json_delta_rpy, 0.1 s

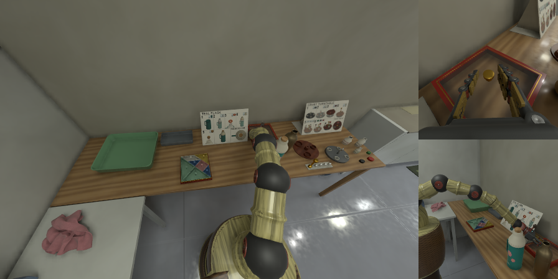R 833 -531 850, 49 -70 -52, -82 -57 0, 50. Base. Camera 58 168 1780, 64 -15 -75, -23 -97 0

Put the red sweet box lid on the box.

{"arm": {"rotation": {"roll": -0.2, "pitch": 0.1, "yaw": 0.0}, "grip": 0.07}}
